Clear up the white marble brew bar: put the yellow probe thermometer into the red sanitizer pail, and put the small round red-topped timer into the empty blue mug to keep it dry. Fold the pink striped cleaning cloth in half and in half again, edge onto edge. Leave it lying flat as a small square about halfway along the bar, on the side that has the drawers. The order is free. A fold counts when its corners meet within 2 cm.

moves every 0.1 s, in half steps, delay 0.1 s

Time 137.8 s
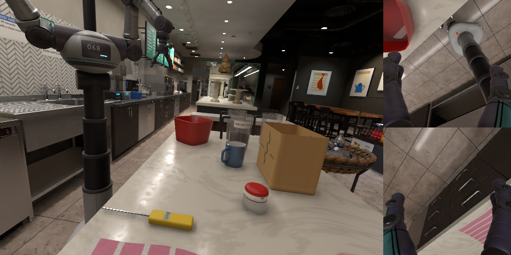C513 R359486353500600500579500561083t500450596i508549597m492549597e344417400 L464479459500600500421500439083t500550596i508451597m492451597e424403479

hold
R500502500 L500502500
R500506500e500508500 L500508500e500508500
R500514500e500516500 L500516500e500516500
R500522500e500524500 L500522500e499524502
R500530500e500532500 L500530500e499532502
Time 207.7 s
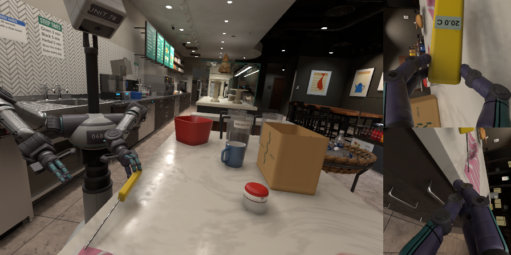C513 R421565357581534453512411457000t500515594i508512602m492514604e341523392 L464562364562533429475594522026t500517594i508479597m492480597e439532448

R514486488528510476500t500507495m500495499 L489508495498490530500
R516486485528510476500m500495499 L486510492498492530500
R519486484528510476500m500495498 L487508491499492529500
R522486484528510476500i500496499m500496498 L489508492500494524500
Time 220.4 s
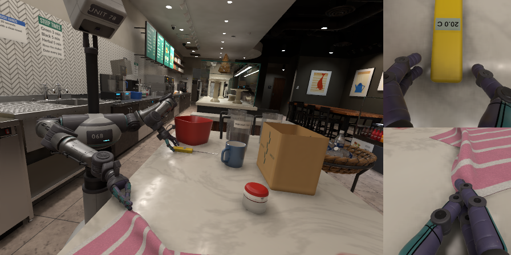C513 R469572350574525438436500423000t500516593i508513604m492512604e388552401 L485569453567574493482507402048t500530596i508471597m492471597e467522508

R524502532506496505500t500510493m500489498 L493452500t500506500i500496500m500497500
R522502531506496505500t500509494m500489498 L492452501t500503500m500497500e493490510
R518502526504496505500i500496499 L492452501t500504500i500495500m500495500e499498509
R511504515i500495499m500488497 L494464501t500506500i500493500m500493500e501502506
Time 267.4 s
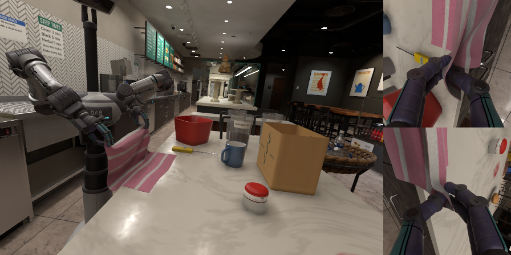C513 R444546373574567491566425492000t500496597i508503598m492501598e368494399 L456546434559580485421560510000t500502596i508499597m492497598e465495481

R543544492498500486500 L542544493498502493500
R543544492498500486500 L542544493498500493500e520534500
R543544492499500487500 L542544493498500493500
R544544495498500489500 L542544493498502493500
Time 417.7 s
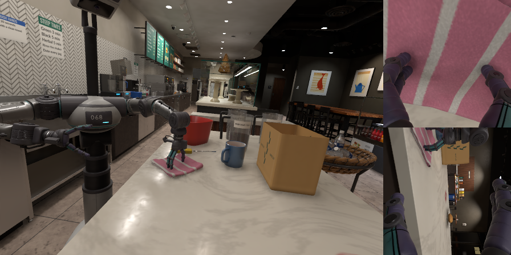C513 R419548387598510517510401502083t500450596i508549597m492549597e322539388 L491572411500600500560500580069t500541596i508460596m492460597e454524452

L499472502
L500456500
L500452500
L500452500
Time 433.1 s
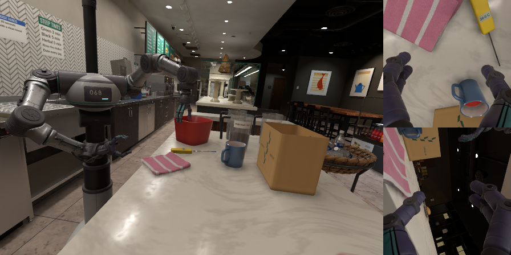C513 R441559413594470488470405505045t500472596i508528597m492528597e363538396 L495531425500600500546500589070t500541596i508460597m492460597e453476460

hold
R499502502501496508500m500499500 L492504501492496501500t500501501
R500508503501492516500t500502500i500498500m500498500 L480510503483492503500t500502501i500499500m500499500
R503512502501490523500t500504500i500497500m500497500 L469516505475488504500
R503514502500488530500t500511498i500491499m500492499 L464520506469486505500t500502500i500498500m500498500
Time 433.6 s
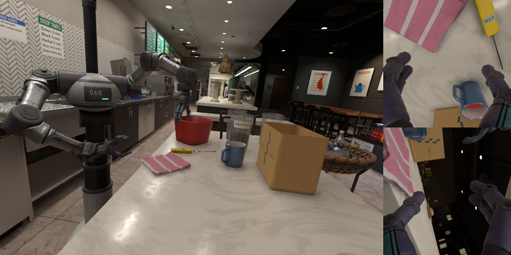C513 R441560413597477491477403503044t500472596i508527597m492527597e362535394 L492532425499600492542508590072t500542596i508459597m492459597e451471464

R503514502501488533500t500502500i500498500m500498500 L461520506466484505500
R504514505501486533500t500506499i500495500m500494500 L458520507466484505500t500502500i500498500m500498500
R505514504501486533500t500498501i500500501m500500501 L458522507466484505500
R503514502501486533500t500500501i500499500m500499500 L461524506465484507500i500498500m500498500
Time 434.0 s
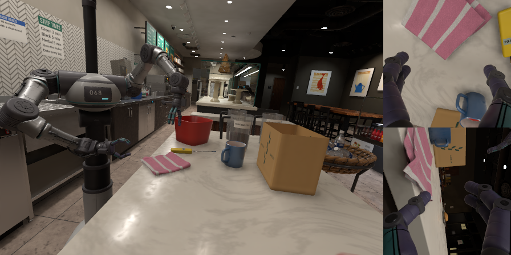C513 R442564414600500501500400502032t500479596i508522596m492522596e362529390 L483537426498595468531531590076t500544596i508457597m492457597e452464473

R503516502501486533500t500499500 L462524507465482507500t500501500
R505514504499488532500t500501500i500498500m500499500 L461524506466482505500t500501500i500498500m500498500
R505512504500490527500t500505499i500497500m500496500 L459522505466484505500
R503510502502492521500t500501500i500499500m500499500 L459524505466484505500t500502500i500498500m500498500
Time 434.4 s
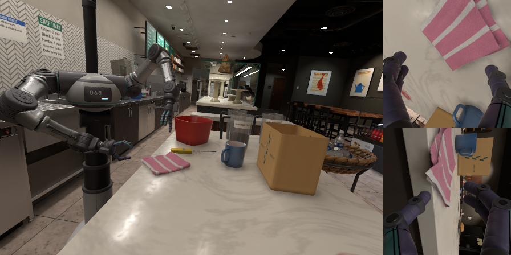C513 R443567415597524510523403503032t500478596i508521597m492521597e365522389 L475542426500584445518554582080t500546596i508455597m492455597e461466486

R502506501501494513500 L459524505466484505500
L459524505466484505500t500502500
R500498500500500500500 L459524505466484505500i500499500m500499500
L462522504466484505500t500502500i500498500m500498500
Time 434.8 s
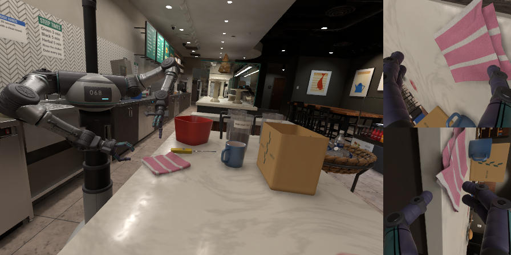C513 R443569415594531513531405504030t500479596i508520597m492520597e366520388 L466547427505568426507573568083t500548596i508453597m492453597e474485501

L462522504466484505500
L464524506466482505500t500502500
L468524504466482505500
L473524500469486505500
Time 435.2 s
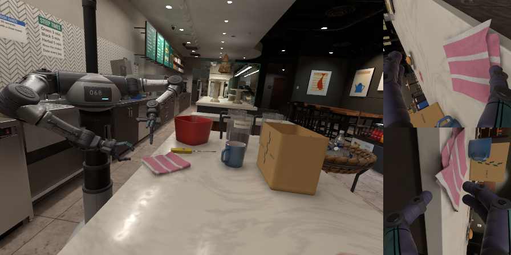C513 R443568415594531513531405504030t500479596i508520597m492520597e366520388 L459551428514548413497588548083t500550596i508451597m492451597e477504505

L478526496480492503500
L485530494492498501500
L491532491
L498532489
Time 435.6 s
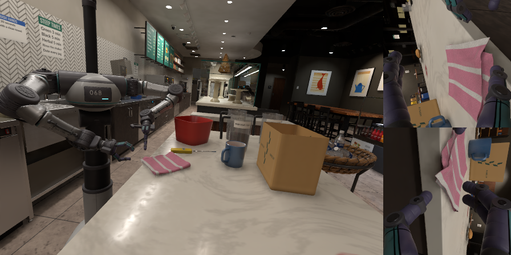C513 R443568415594531513530405504030t500479596i508520597m492520597e366520388 L455556427518537409493593537083t500550596i508451597m492451597e478510502

L501532488
L503530490
L504524488
L505516486
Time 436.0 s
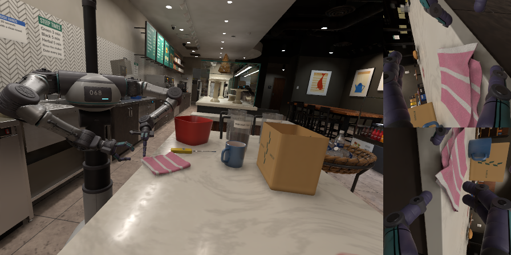C513 R443568415594531513530405504030t500479596i508520597m492520597e366520388 L455563424517537409494593537083t500550596i508451597m492451597e477514497

L508506486
L509500484
L509498484
L507498488
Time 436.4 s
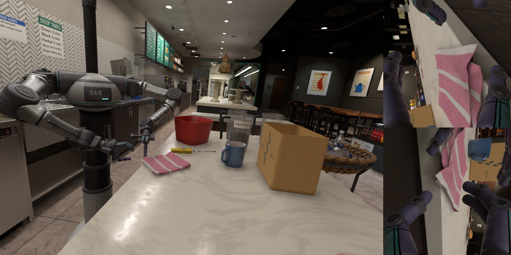C513 R443568415594531513530405504030t500479596i508520597m492520597e366520388 L457565421517537409494593537083t500550596i508451597m492451597e477514494

L505494494
L503488500
L502482501
L503480500
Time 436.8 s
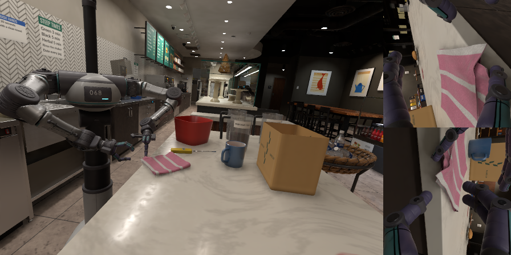C513 R443568415594531513530405504030t500479596i508520597m492520597e366520388 L458564419517537409494593537083t500550596i508451597m492451597e477514493

L504478498
L506480499
L506482499e502494514
L504486498
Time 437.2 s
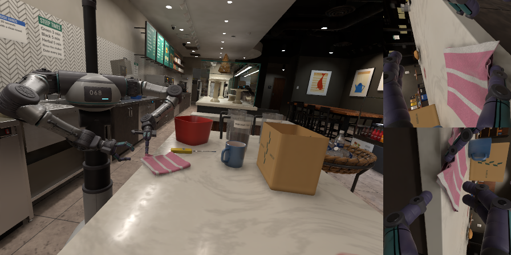C513 R443568415594531513530405504030t500479596i508520597m492520597e365520388 L459559419517537409494593537083t500550596i508451597m492451597e477510496

L503492500
L500496500
hold
hold
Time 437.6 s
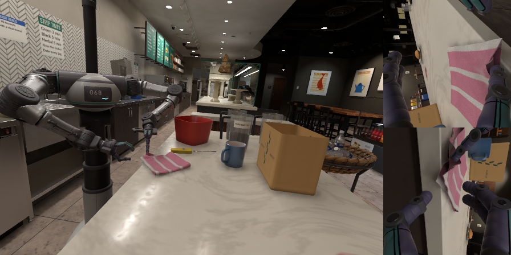C513 R443568415594531513530405504030t500479596i508520597m492520597e366520388 L459558419517537409494593537083t500550596i508451597m492451597e477510496

hold
R509502504
R519504509
R527506510
R532506511
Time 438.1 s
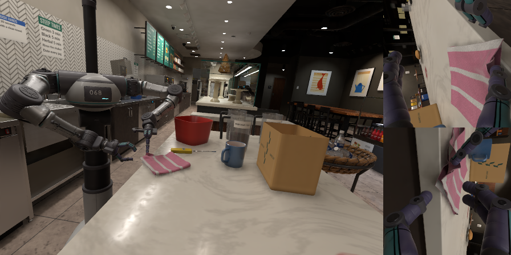C513 R446569416594531513530405504030t500479596i508520597m492520597e367520389 L459558419517537409494593537083t500550596i508451597m492451597e477510496

R531504508
R528502506
R526500502
R523498499
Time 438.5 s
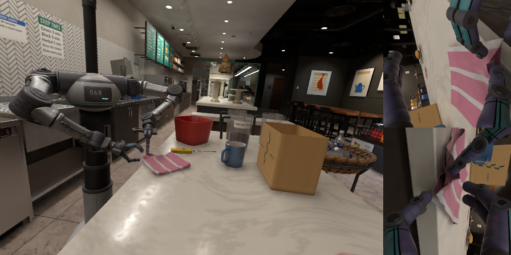C513 R453570418594531513530405504030t500479596i508520597m492520597e373522392 L459558419517537409494593537083t500550596i508451597m492451597e477510496

R520492497
R518488493
R516488492
R512492494
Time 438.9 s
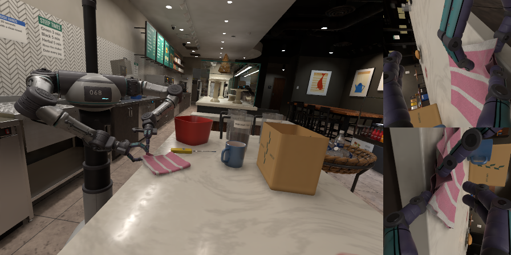C513 R457568417594531513530405504030t500479596i508520597m492520597e376521394 L459558419517537409494593537083t500550596i508451597m492451597e477510496

R506496495
hold
hold
hold
R495496504
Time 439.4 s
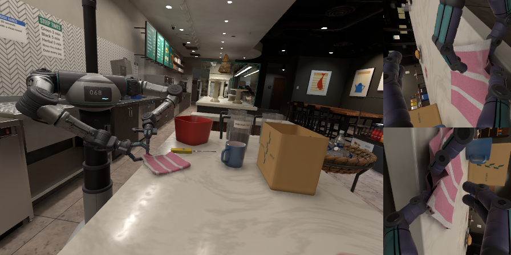C513 R458568416594531513530405504030t500479596i508520597m492520597e376521394 L459558419517537409494593537083t500550596i508451597m492451597e477510496

R492492504
R496488502
R499488502
hold
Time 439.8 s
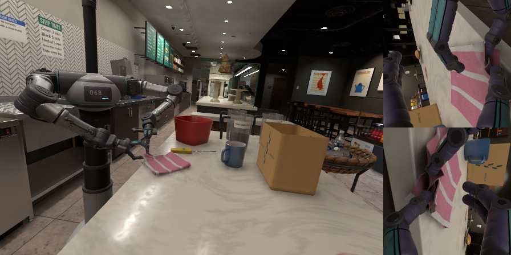C513 R457566417594531513530405504030t500479596i508520597m492520597e376519393 L459558419517537409494593537083t500550596i508451597m492451597e477510496

R500496500
hold
hold
hold
L497502508500498500500t500498500i500501500m500501500
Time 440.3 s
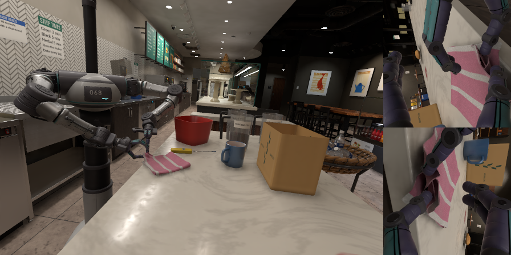C513 R457565416594531513530405504030t500479596i508520597m492520597e376519393 L459558419517537409494593537083t500550596i508451597m492451597e477510496

L492504514500496500500t500494502i500504502m500504502
L490506520500494500500t500499500i500501500m500501500
L491506523500494500500t500497499i500504499m500503499
L497504525498492499500t500498499i500503499
